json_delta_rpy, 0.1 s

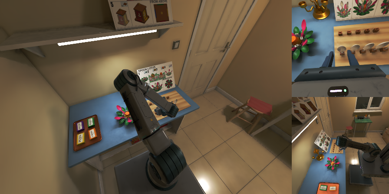R 450 -203 911, 68 1 -74, 2 -100 1, 45. Base. Camera -3 115 1628, 63 -28 -72, -41 -91 0

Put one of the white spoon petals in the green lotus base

{"arm": {"position": {"x": 1.8, "y": -0.9, "z": -2.0}}}
